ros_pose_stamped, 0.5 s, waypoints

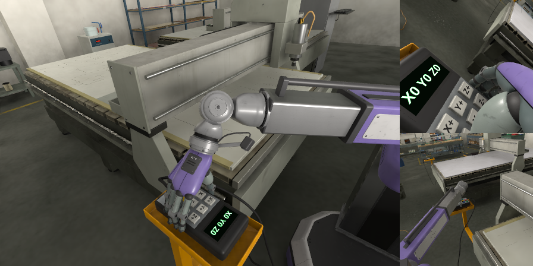R 595 -447 139, -1 2 -100, 100 4 -1, 93, tips 15 -8 123, 21 106 116, 4 104 123, -12 105 119, -28 99 100. Camera 810 -229 548, -62 -56 -56, -64 77 -6
pose: {position: {x: 0.5954, y: -0.4472, z: 0.1394}, orientation: {x: -0.692, y: -0.722, z: -0.005, w: 0.010}}
gripper: {position: 0.0931}
thumb: {thumb_x: 0.0153, thumb_y: -0.0083, thumb_z: 0.1226}
index: {index_x: 0.0209, index_y: 0.1058, index_z: 0.1163}
middle: {middle_x: 0.0039, middle_y: 0.1043, middle_z: 0.1227}
ring: {ring_x: -0.0125, ring_y: 0.1053, ring_z: 0.1188}
little: {little_x: -0.0280, little_y: 0.0993, little_z: 0.0997}

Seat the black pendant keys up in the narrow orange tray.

pose: {position: {x: 0.5940, y: -0.4489, z: 0.1135}, orientation: {x: -0.692, y: -0.722, z: -0.005, w: 0.010}}
gripper: {position: 0.0835}
thumb: {thumb_x: 0.0095, thumb_y: 0.0255, thumb_z: 0.1206}
index: {index_x: 0.0210, index_y: 0.0915, index_z: 0.1194}
middle: {middle_x: 0.0051, middle_y: 0.0825, middle_z: 0.1236}
ring: {ring_x: -0.0115, ring_y: 0.0880, ring_z: 0.1228}
little: {little_x: -0.0280, little_y: 0.0996, little_z: 0.1001}
